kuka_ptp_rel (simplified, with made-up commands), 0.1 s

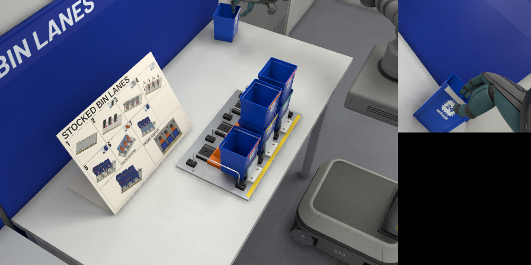R joints 53 93 77 65 -82 14 -6, 717 -99 122, 43 11 -90, 87 21 44, 23, tips 13 22 104, 17 57 106, 3 58 105. Torso joints 593. Base. Camera 11 1348 1159, 36 -57 -74, -85 -52 -1

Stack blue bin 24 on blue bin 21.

PTP_REL {A1 -0.15, A2 0.44, A3 -0.03, A4 -0.34, A5 0.21, A6 -0.20, A7 -0.56}
GRIP(24.5)
